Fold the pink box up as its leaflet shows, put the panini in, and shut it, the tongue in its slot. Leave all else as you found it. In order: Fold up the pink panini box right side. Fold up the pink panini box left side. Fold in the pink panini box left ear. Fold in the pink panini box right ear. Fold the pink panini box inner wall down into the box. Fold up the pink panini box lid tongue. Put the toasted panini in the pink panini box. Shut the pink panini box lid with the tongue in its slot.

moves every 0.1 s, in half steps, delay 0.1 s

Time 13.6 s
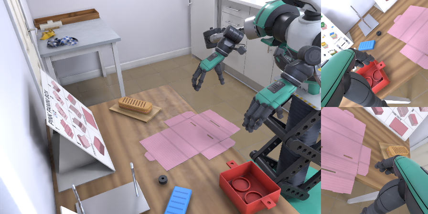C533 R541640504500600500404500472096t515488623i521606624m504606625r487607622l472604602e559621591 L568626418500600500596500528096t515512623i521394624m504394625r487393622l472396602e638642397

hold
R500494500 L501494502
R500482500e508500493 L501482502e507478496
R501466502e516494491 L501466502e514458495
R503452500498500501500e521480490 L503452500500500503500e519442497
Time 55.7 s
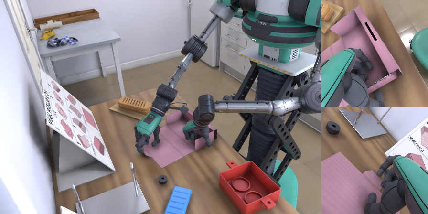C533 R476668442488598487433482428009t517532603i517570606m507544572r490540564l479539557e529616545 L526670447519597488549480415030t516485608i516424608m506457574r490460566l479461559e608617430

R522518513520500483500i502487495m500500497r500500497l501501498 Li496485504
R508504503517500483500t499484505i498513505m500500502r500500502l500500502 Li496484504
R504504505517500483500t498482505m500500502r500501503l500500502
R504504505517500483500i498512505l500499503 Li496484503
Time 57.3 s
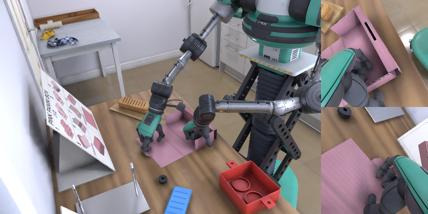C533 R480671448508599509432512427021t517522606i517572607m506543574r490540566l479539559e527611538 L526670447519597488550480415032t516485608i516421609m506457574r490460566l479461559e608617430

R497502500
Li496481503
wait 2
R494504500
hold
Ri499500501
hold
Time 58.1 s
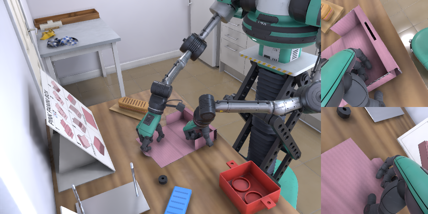C533 R480671448508599509432512427021t517522606i517571608m506543574r490540566l479539559e527611538 L526670447519597488550480416032t516485608i516421609m506457574r490460566l479461559e608617430

Ri499501501
hold
R495502497497500503500
R492498491489500509500
R491494487485500513500
R491492484483502514500
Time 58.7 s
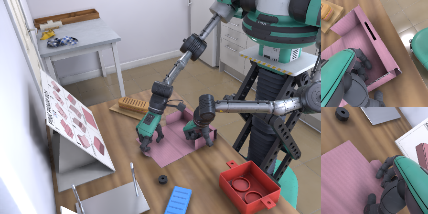C533 R479670446502600503432504427021t517522606i516572608m506543574r490540566l479539559e527612540 L526670447519597488550480415032t516485608i516421609m506457574r490460566l479461559e608617430

R477492477485502513500i500500499
R453498467491500508500
R447504467502500499500
R466510479512500487500
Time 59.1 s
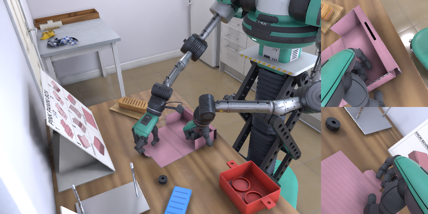C533 R471670440498600498431498427021t517522606i517572607m506543574r490540566l479539559e527609534 L526670447519597488550480416032t516485608i516421609m506457574r490460566l479461559e608617430

R488516492517500483500
R497516500517500486500
R500512500512500489500
R503506503e495482488
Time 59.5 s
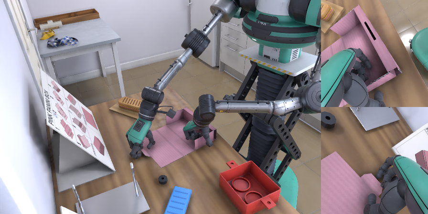C533 R471672440507599508432511428021t517522606i517572607m506543574r490540566l479539559e529599521 L526670447519597488550480416032t516485608i516420609m506457574r490460566l479461559e608617430

R505506506502500499500i500500501 Li496483503
R508506509
R508506509498500501500
R511506509498500501500
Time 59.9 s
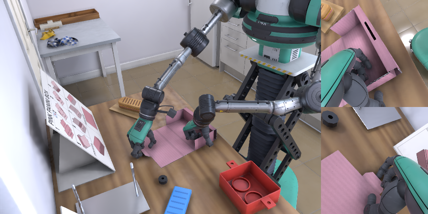C533 R472671440507599508432510428021t517522606i517572607m506543574r490540566l479539559e527601526 L526670447519597488550480416032t516485608i516420609m506457574r490460566l479461559e608617430

R508506509495500504500i500500501
R505504506489500509500
R501502504486500512500
R503500503485500513500i500499501
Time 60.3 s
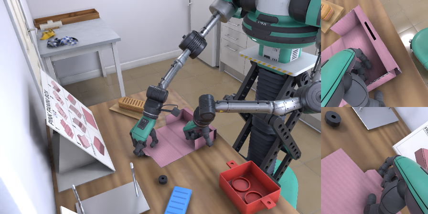C533 R474672441501600501431502427021t517522606i517573608m506543574r490540566l479539559e526607534 L526670447519597488550480415032t516485608i516420609m506457574r490460566l479461559e608617430

R503498503488500511500i500499500
Li496484503
hold
Ri500500499
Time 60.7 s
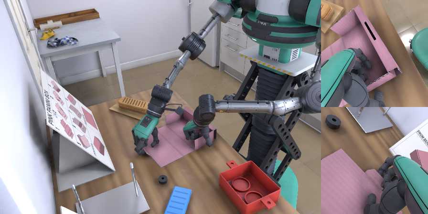C533 R474671442496600496431495427021t517522606i517572608m506543574r490540566l479539559e526610538 L526670447519597488550480415032t516485608i516420609m506457574r490460566l479461559e608617430

hold
R498500501495500504500
R503500503489500509500
R505498506485500513500
R511498506486500512500
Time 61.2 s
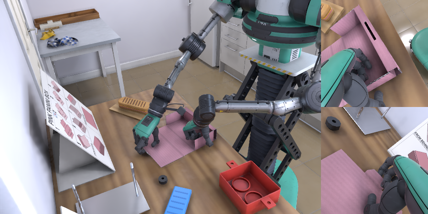C533 R475670442491599490432486428021t516522606i517573608m506543574r490540566l479539559e526612542 L526670447519597488550480415032t516485608i516420609m506457574r490460566l479461559e608617430

R515498511494500505500t500500501
R519500513508500493500 Li496485503
R516502510514500485500i500498500
R512504505517500483500i500497499
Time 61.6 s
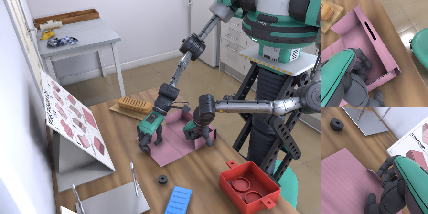C533 R479670444494600493431491428022t516522607i516574608m506543574r490540566l479539559e527614545 L526670447519597488550480415032t516485608i516420609m506457574r490460566l479461559e608617430

R508504506517500483500
R505504506518500484500
R503506503517500486500i500498500
R500506500515500487500
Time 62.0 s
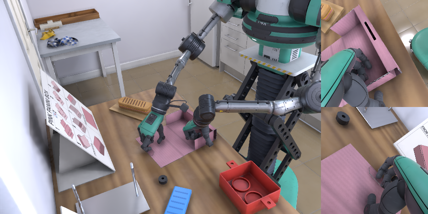C533 R481671446503600504431505428020t516522607i517571607m506543574r490540566l479539559e526611540 L526670447519597488550480416032t516485608i516420609m506457574r490460566l479461559e608617430

R496506501511500488500
R497506505
R495506507i500500501
R494508508 Li497486504
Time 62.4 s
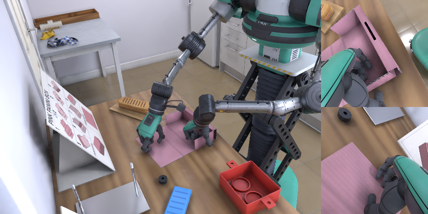C533 R481671446508599508432512428020t516522607i517570606m506543574r490540566l479539559e525609537 L526670447519597488550480416032t516485608i516420609m506457574r490460566l479461559e608617430

R494508508i499501502
R492508509
R492508509i499502502
R491508511
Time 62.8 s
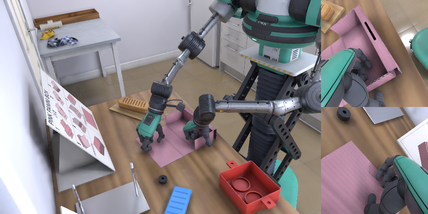C533 R480670447508599508432511428020t516522607i517570607m506543574r490540566l479539559e525609538 L526670447519597488550480416032t516485608i516420609m506457574r490460566l479461559e608617430

R492508509i499503502
Re494496505
hold
Ri499503503
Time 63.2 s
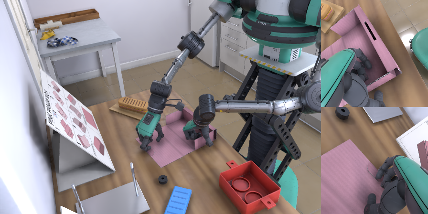C533 R480670448508599508432511428020t516522607i517571607m506543574r490540566l479539559e524608539 L526670447519597488550480416032t516485608i516421609m506457574r490460566l479461559e608617430

hold
R495508504i499504503
R494510505
R492510507
R492510507503500500500 Li497486504
R487504506500500503500i499504502
